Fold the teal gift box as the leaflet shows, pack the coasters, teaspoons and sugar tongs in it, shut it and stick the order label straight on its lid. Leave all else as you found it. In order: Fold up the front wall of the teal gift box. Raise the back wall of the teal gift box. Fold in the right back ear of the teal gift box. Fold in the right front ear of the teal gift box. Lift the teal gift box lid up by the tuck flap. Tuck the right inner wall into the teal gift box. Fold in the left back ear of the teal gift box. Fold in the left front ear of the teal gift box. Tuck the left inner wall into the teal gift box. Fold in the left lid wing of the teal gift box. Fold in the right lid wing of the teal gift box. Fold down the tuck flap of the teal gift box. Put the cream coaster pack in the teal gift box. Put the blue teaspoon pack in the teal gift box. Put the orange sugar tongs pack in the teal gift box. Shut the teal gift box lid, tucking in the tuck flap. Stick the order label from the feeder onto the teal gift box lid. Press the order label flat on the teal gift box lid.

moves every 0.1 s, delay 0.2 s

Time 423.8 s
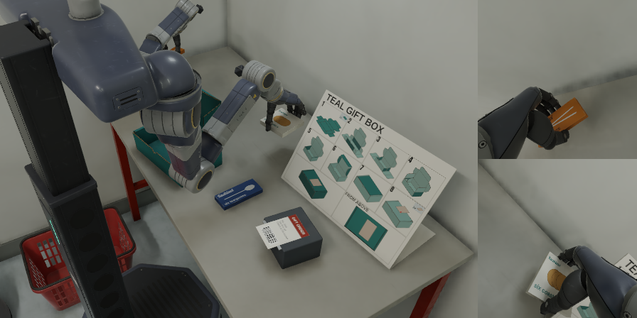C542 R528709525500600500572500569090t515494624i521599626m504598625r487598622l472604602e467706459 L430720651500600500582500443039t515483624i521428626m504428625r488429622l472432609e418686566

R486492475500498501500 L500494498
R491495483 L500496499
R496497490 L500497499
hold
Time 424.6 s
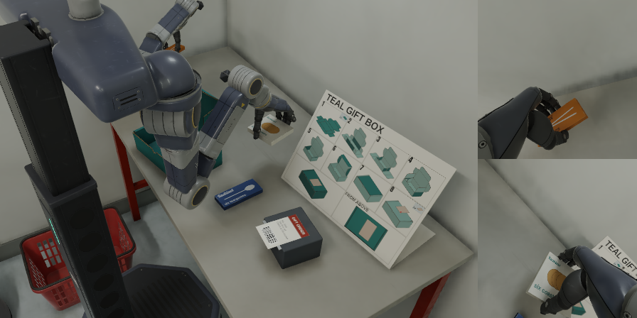C542 R520705511499600500570501571090t515494624i521599626m504598625r487598622l472604602e466708452 L431717651500600500582500443039t515483624i521428626m505428625r488428622l472432609e418686567

Rt498523502i499489502m501490500r501496500 B478504500
B467506500
B457507500
B448508500
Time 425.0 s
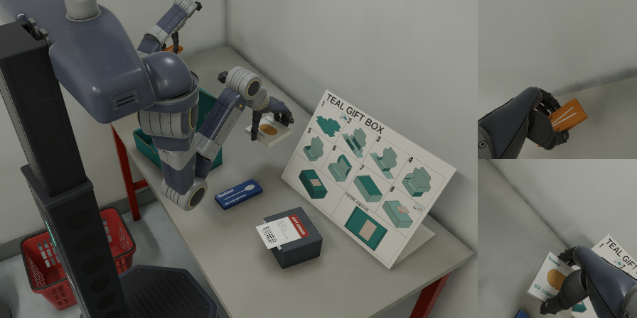C542 R516706508499600499571501571090t515494624i521599626m504598625r488598622l472604602e458708448 L426717648499600500582500442039t515483624i521428626m505428625r488428622l472432609e410686562

B442509501
B439510501
Lt501475494m500507498 B437511500
B436511500
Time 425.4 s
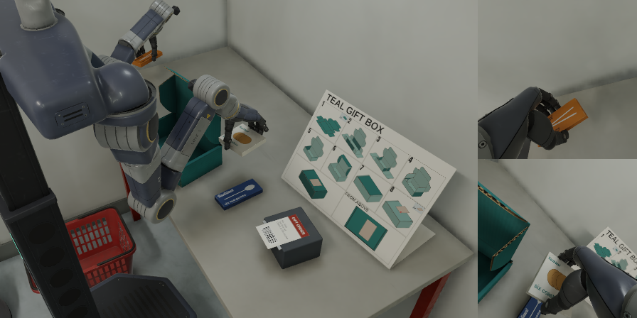C542 R494705496499600500570501571090t514494624i520599626m504598625r488598621l472604602e436708435 L404717636500600500582500443039t515483624i521428626m505428625r488428622l472432609e389686550

B439510500
B444509501
Rt500523502r500495501 B450508501
B458507500
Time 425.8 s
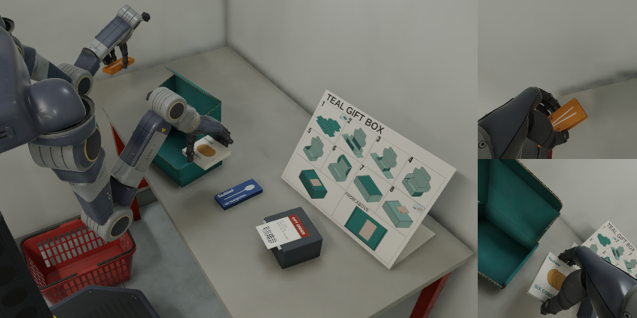C542 R467705481500600500570500571090t514494624i520599626m504598625r488598621l472604602e413708422 L377717621500600500582500443039t515483624i521428626m504428625r488429622l472432609e365686537

B468506500
B479504500
B490501500
hold
